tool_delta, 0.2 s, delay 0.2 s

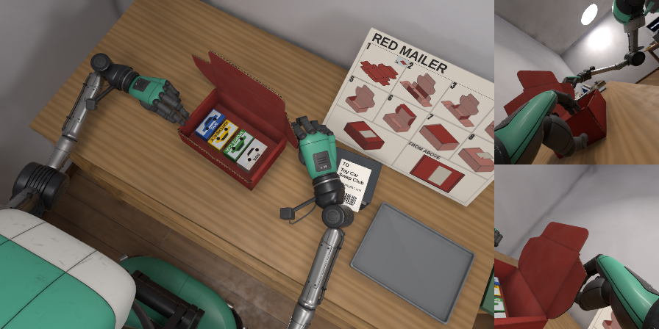R 127 808 381, -22 56 80, -15 -83 54, 3, tips 14 38 125, 24 56 126, 6 56 125, -10 40 66, -22 39 60. L -167 899 450, 64 68 -35, -59 73 34, 45, tips 15 -22 123, 24 -80 125, 6 -83 125, -10 -41 62, -22 -40 56. Base. Camera 960, 1 94 34, 100 -2 0

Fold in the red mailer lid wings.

R545526539500500500501t500500500i500500500m500500500r500500499l500500500 L500505506497501499494t500500500i500505500m500507500r500500500l501500501 B500500500
